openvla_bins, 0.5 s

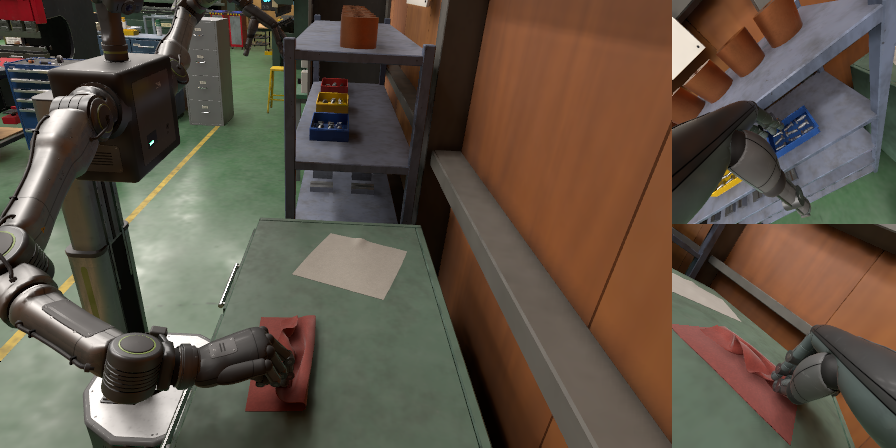R -99 264 766, 49 64 59, 78 -62 3, 0, tips 19 46 148, 29 59 149, 5 57 148, -12 51 67, -26 50 60. L -257 -620 1593, -5 88 47, -100 -5 0, 114, tips 18 13 147, 25 -124 148, 5 -125 149, -15 -125 145, -33 -123 122. Camera 1707, 5 -88 -47

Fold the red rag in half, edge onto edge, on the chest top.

128 128 128 128 128 128 49 125 96 136 131 152 133 129 152 133 128 126 135 128 126 133 128 128 128 128 128 128 255 128 128 128 128 128 128 128 128 128 128 128 128 128 128 128
